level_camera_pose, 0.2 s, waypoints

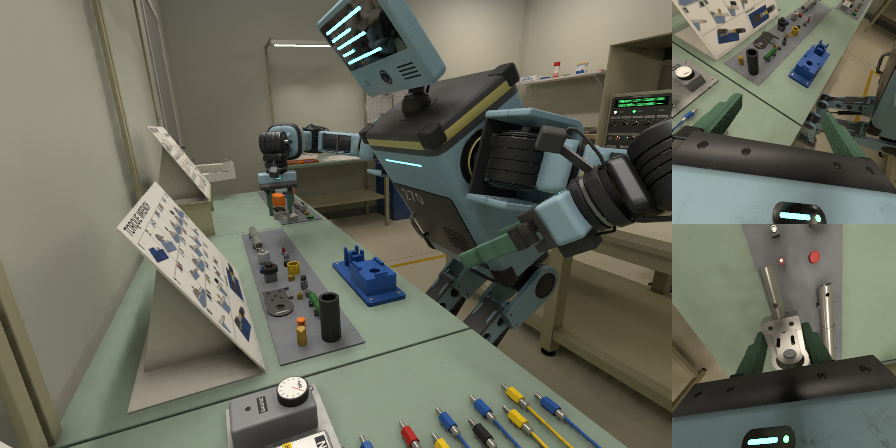R -188 256 1039, 0 100 0, -95 0 -31, 48. L 203 173 440, -57 58 59, 72 0 69, 110. Base. Camera 368, -2 28 96, 100 6 0
R453564510500600500405500469048 L551543360443558559572500569110 B500500500

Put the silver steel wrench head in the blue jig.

R453564510500600500405500469038 B495531500
